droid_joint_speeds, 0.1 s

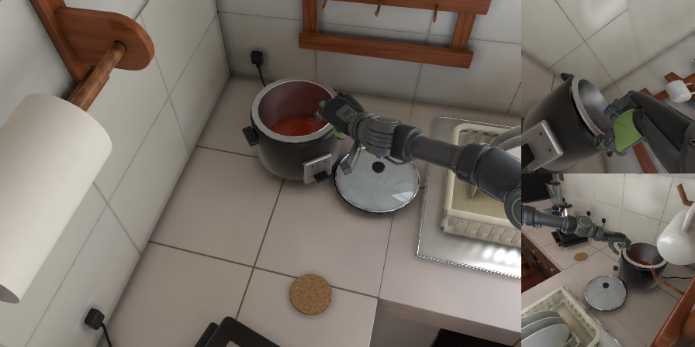R joints 132 33 -10 55 107 18 -127, 633 -554 1121, 22 -41 -89, 76 -49 41, 40, tips 16 22 113, 25 79 114, 7 79 115, -12 46 64, -26 44 58. Torso joints 830. Camera 480 201 1979, 25 -54 -80, -95 -30 -10

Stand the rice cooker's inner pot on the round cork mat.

[-0.68, 0.31, 1.02, -0.95, 0.57, 0.48, -1.27, 0.52, 0.000, 0.020, -0.004, -0.001, 0.016, 0.000, 0.000, -0.009, -0.011, 0.000, 0.000, 0.000, 0.000, 0.000, 0.000, 0.000]
